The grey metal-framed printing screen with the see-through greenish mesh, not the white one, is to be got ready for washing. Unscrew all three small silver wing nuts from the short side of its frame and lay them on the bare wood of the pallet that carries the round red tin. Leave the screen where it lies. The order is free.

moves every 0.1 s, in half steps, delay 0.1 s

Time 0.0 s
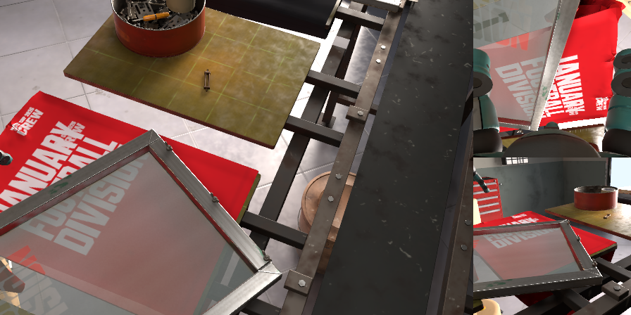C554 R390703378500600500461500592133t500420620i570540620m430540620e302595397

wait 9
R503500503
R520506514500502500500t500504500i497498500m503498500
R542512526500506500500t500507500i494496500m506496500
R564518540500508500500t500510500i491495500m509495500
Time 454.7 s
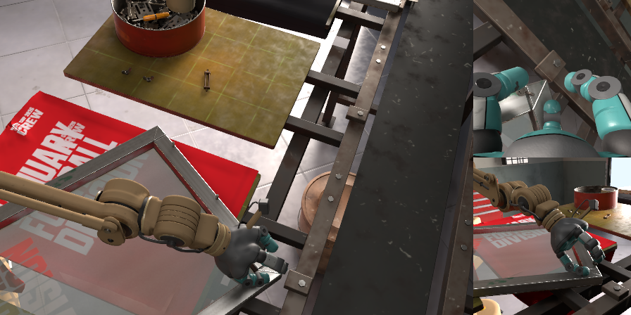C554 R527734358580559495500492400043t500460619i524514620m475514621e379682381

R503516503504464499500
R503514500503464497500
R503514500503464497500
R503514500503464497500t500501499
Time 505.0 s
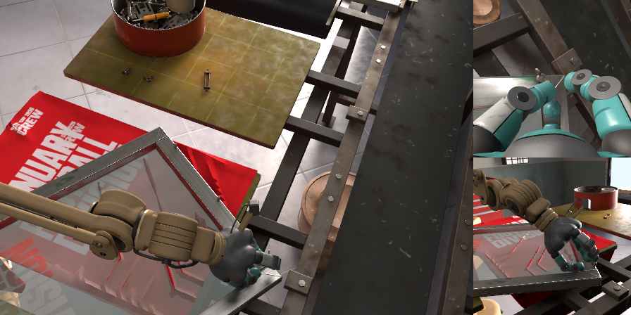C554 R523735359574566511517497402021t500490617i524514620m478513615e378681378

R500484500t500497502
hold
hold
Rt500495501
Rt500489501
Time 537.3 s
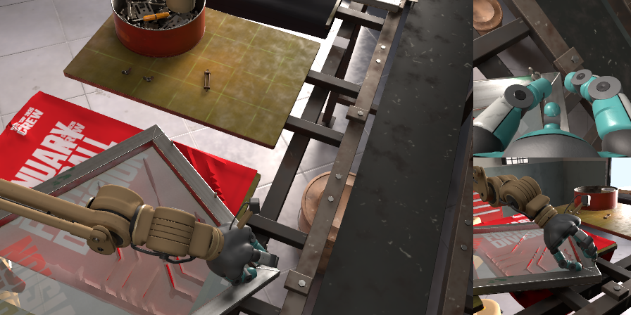C554 R522732360574566511512503401031t500487620i524514620m467519622e377678379

Rm491505501
Rm491505501
Rt500494501m490506501
Rt500489502
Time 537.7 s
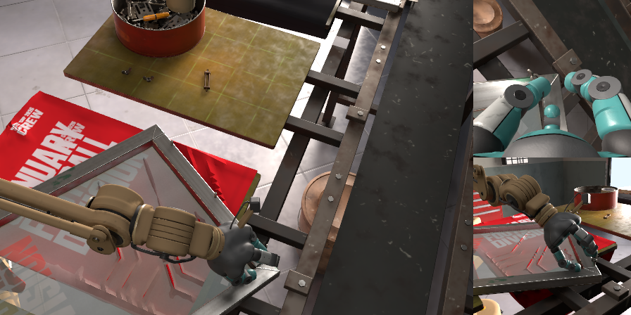C554 R522732360574566511512503401034t500486620i524514620m464521622e377678379

Rt500489501m489506501
Rt500489500m489506501
Rt500489499m488507501
Rt500489498
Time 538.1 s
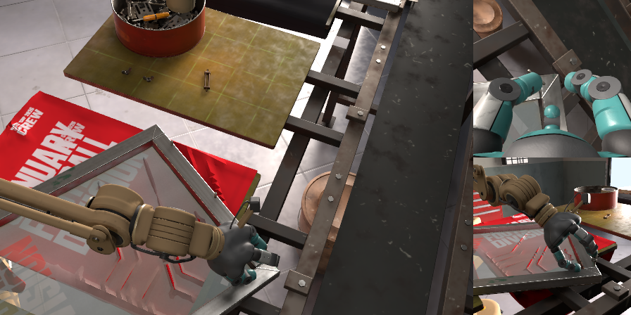C554 R522732360575566511512503401042t500475621i524514620m464521622e377678379

Rt500487499
Rm488507500
hold
hold
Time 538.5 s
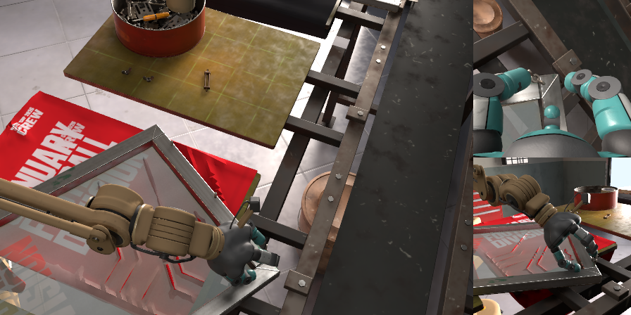C554 R522732360575566511512503401052t500461620i524514620m463521622e377678379

Rm488507501
hold
Rm488507501
R500502497m488507500
R500492497
R500484497m488507500
R500488500m489506500
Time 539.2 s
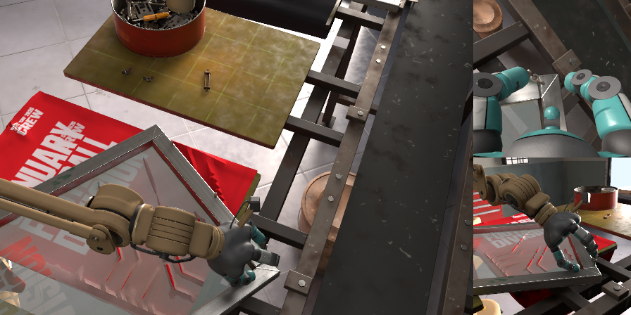C554 R522730360574566511512503401056t500460620i524514620m458524622e377678379

R500494500m493504500
Rm494503500
Rm493504499
Rm500500498
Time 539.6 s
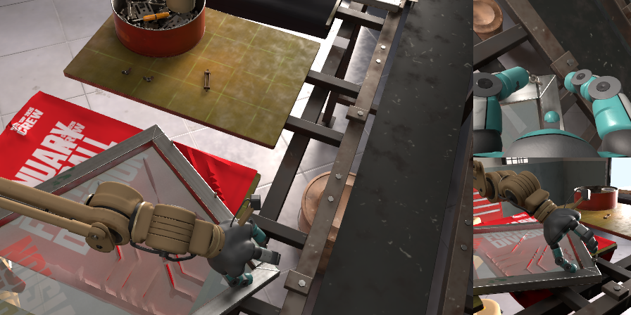C554 R522729360575566511512503401061t500460620i524514620m451528621e377677379

Rm513492499
hold
hold
hold
hold
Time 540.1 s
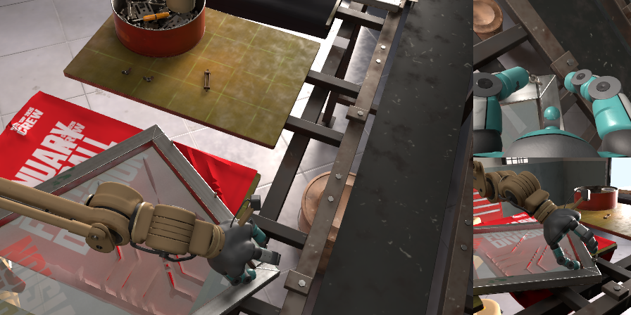C554 R522729360575566511512503401052t500460620i524514620m463521621e377678379

hold
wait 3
R510502498494506494500
R523506497487514490500
R528512497484516488500
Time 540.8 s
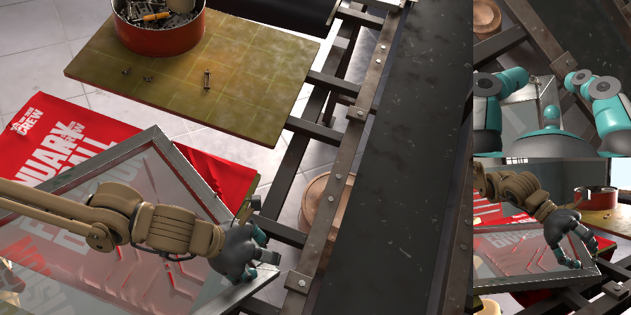C554 R524730359576564507509500400051t500460620i524514620m465520621e378679380

R525512497484516488500
R515506495489510492500
hold
hold
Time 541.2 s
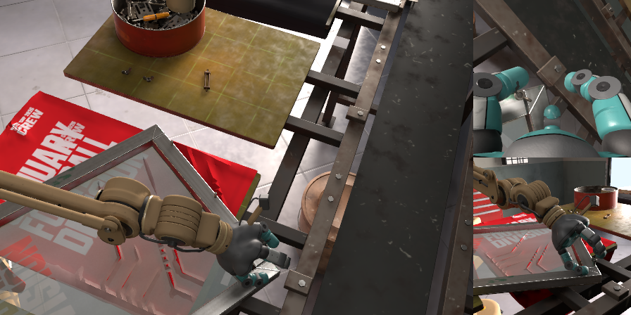C554 R528732359581559495500491400051t500460620i524514620m465520621e379681382

hold
Rm505497499
Rm506496499
hold
hold
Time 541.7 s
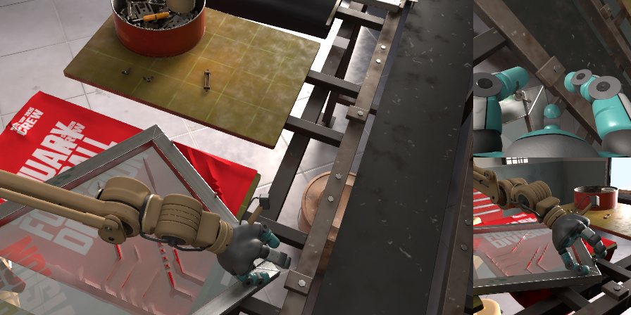C554 R528732359581559494500491400048t500460620i524514620m468518620e379681382

hold
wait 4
R499508501
R499514501
R500514500
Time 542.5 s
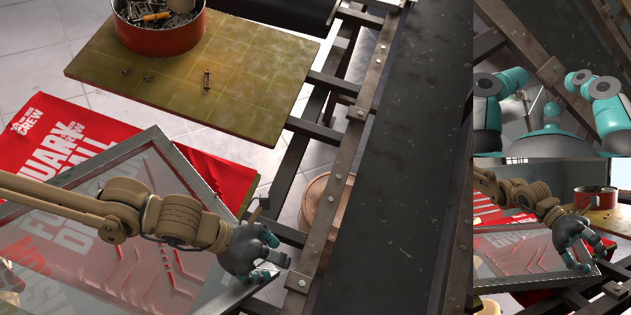C554 R528733359581559494500491400047t500460620i524514620m471517620e379681382

R500508500500498500500m501500500
R499508501501488501500
R497506500501476501500t500500499m498501500
R497506500500468500500m495503501
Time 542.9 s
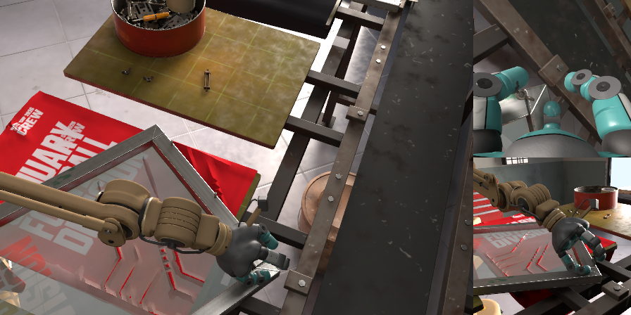C554 R527734359580559499505491401044t500460620i524514620m474515619e379682381

R497504500500468500500m493504502
R494504500501468499500m490506503
R494504500501466499500m487507503
R494504497501466499500t500501501m487508504
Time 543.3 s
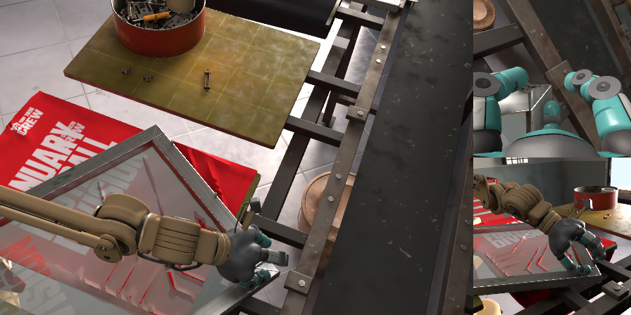C554 R526734360579559517527491404045t500459619i524514620m474515619e380686377

R496504496500470500500m486508504
R499504496501480499500t500502501m486508504
Rm486508503
R503500497501500499500t500503500
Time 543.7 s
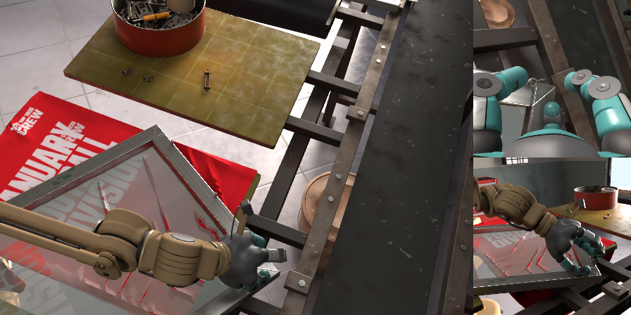C554 R525733360575559530543491410047t500460620i524514620m471517620e381692374

R501496496500508500500t500503499m488507502
R496498499501518504500t500502498m491505501
R489500500503528511500t500501497m496502500
R484502502504534513500t500500497m501499499
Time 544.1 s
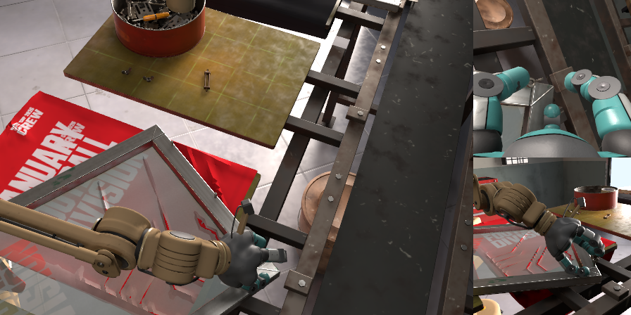C554 R525733360576561524535492407049t500461619i524514620m466520621e379685376

R483504503503532511500t500498499m501499499
R489508503502520507500t500498501m500500499
R496510501501508504500
Rm499501500
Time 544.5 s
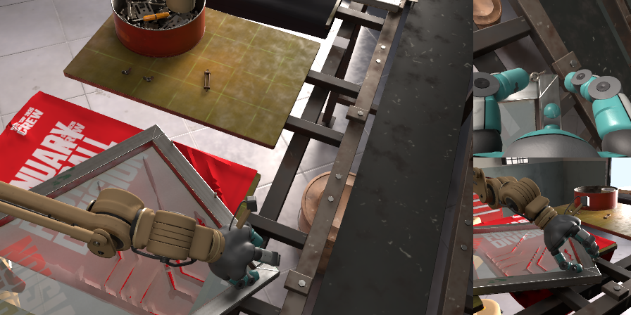C554 R522733360575566511519495402047t500460618i524514620m470517619e378679379

R501506501t500500501
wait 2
Rt500504500
Rt500511503
R503506503
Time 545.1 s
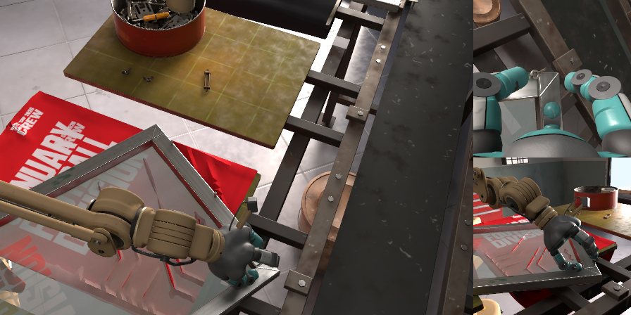C554 R522734360574566511518495402045t500461620i524514620m472516618e378679379

Rt500511502
Rt500511501
Rt500511500
R504506499t500511500
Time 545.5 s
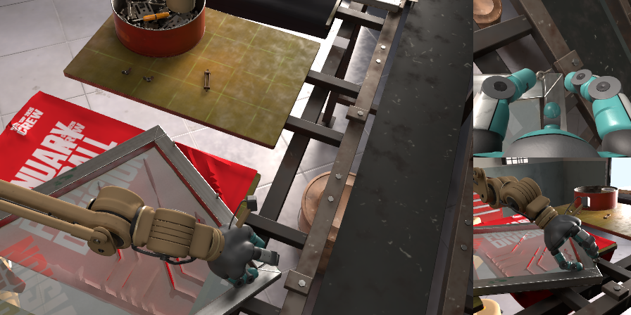C554 R522734360574566511519496402039t500471624i524514620m472516618e378679379

Rt500511499
Rt500511498
R503506500t500517492
Rt500522486
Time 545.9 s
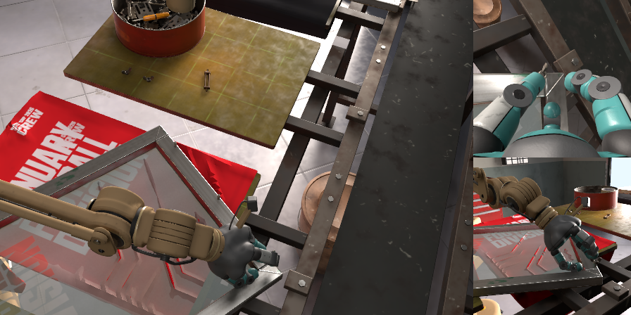C554 R522734360574566511518496402031t500482623i524514620m472516618e378679379

Rt500515490
R503502500t500503496
R503492500501500499500t500494502
R503482500t500490506
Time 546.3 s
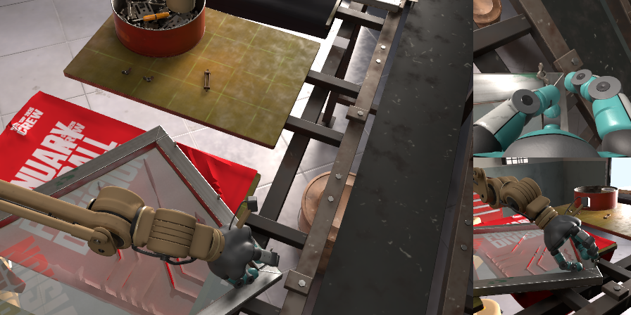C554 R522733360574566511518496402021t500497613i524514620m472516618e378679379

R501484499t500491506
hold
R500498500t500496502
hold
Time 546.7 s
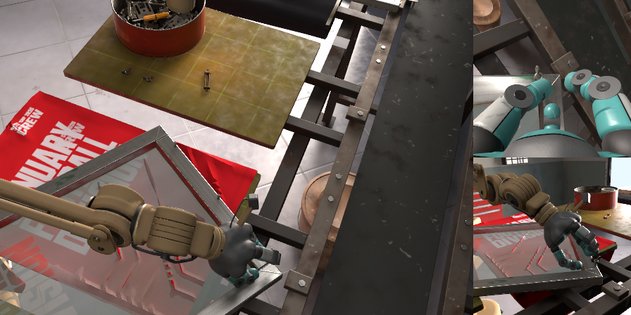C554 R522731360574566511518496402030t500488619i524514620m468518619e378679379

Rt500495501
Rt500489501
Rt500489501
Rt500489500
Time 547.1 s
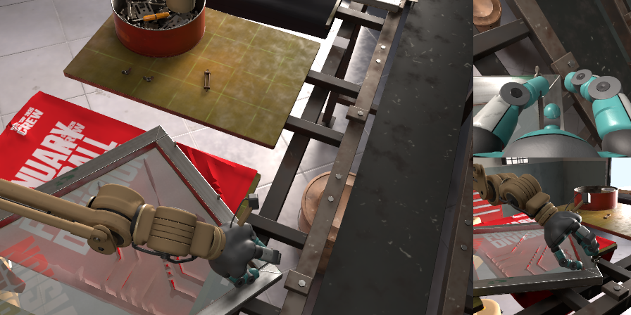C554 R522731360574566511518496402033t500483620i524514620m468518619e378679379

Rt500489499
Rt500487499
Rt500487500
Rt500490500
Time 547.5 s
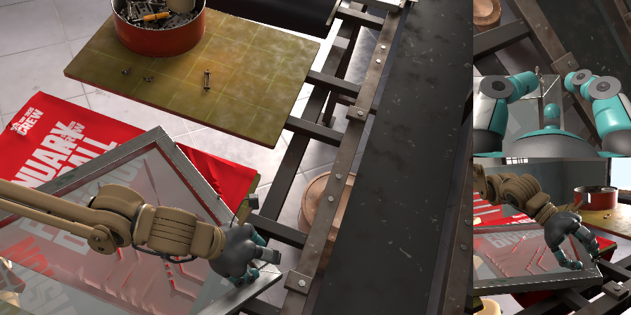C554 R522731360574566511518496402044t500467620i524514620m468518619e378679379

hold
hold
hold
hold
R513498496497514494500
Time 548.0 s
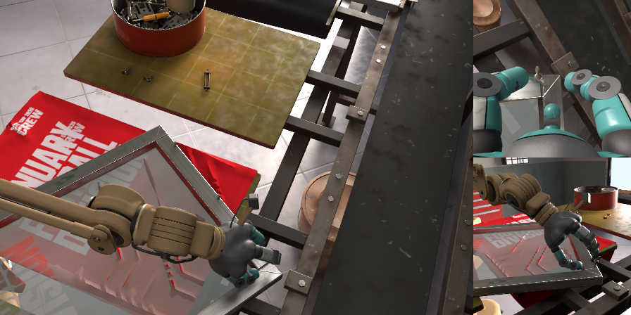C554 R522731360574566511518496402049t500460620i524514620m468518619e378679379

R527498490496528487500
R534502491493534485500
R532504489491534486500
R520508494494522492500
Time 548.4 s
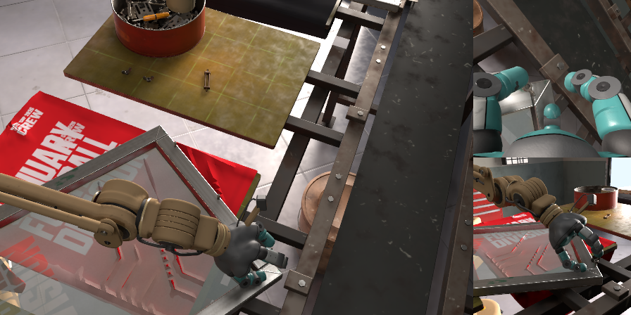C554 R528732358580560494499492400049t500460620i524514620m468518619e380682382

R507514498
R499512499
R499510499500498500500m499501500
R499510501500486500500m498501500
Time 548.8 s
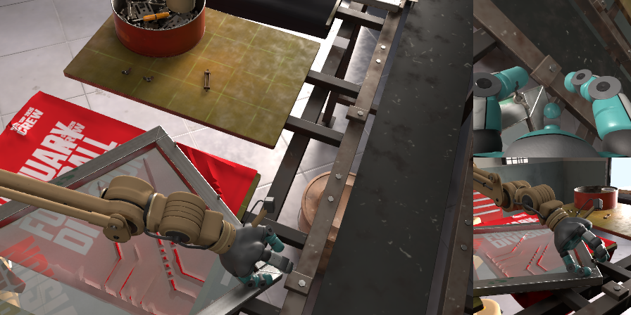C554 R529733357581558488492490401047t500459620i524514620m471517619e380684383

R497508503500472500500t500501500
R496508501501464499500
R494508500501462499500t500503499
R496506499501462499500
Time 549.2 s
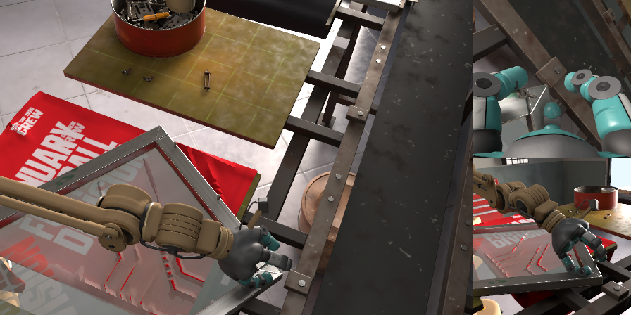C554 R529734358582558501508490401046t500459620i524514620m472516617e380684380

R496506499501460499500t500503499
R496506499501460499500
R496504499501464499500t500500499
R496504499501476499500t500499500
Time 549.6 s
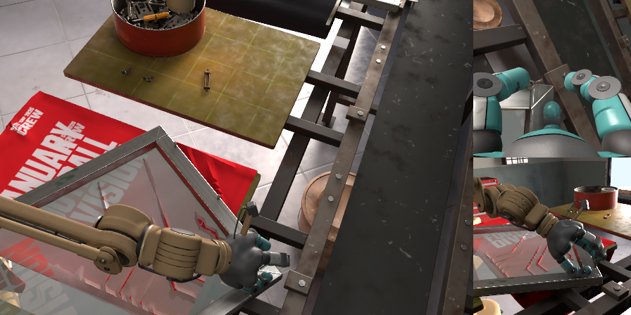C554 R527734359577558525537490408043t500461619i524514620m474515617e381693374

R496502496t500497501
R497496497t500497502
R499490499500500500500t500497502
R496488501501510504500t500499501
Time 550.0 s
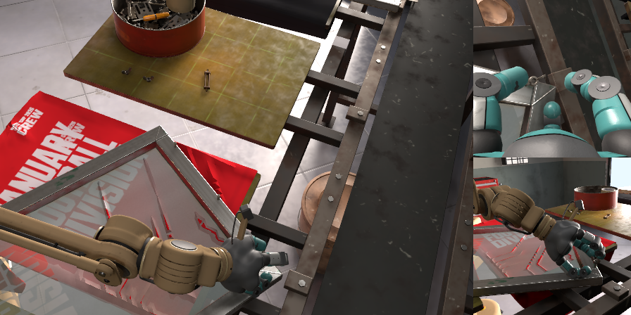C554 R526733358576558531544490411047t500458620i524514620m472516618e381694373

R492492503502520507500t500501499
R490496504502524510500t500502499
R490498502502526510500t500502499
R492500500502526510500
